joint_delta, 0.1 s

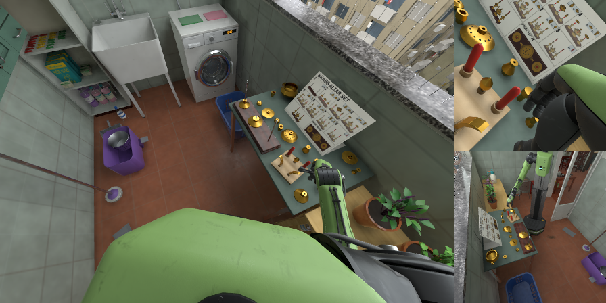R joints -8 25 104 -65 35, 442 -345 188, -1 -8 -100, 90 -44 3, 42, tips 14 18 124, 23 75 125, 6 75 125, -10 40 66. Torso joints 848. Base. Camera 115 12 884, 47 9 -88, 18 -98 0

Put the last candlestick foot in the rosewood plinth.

R448523520546609500t500500500i500500501m501500501r500500500 B500500500
